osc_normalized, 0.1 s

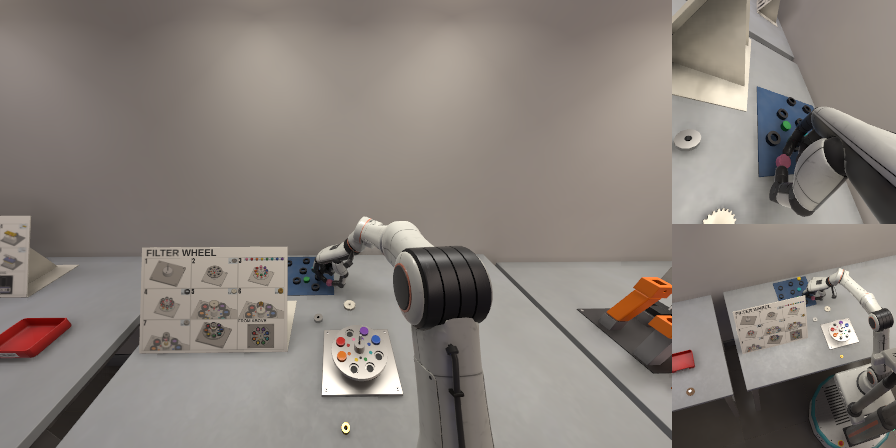R 694 162 18, 0 0 -100, 51 86 0, 8, tips 25 44 154, 25 86 156, 9 61 96, -14 58 85, -30 58 77. Base. Camera 33 154 629, 88 -2 -47, -3 -100 0

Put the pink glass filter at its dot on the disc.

[0.004, -0.002, 0.006, 0.000, 0.000, 0.000, 1.00, 0.000, 0.000, 0.000, 0.000, 0.000, 0.000, 0.000, 0.000, 0.000, -0.006, 0.003, -0.007, -0.001, 0.005, -0.011, 0.000, 0.000, 0.000]
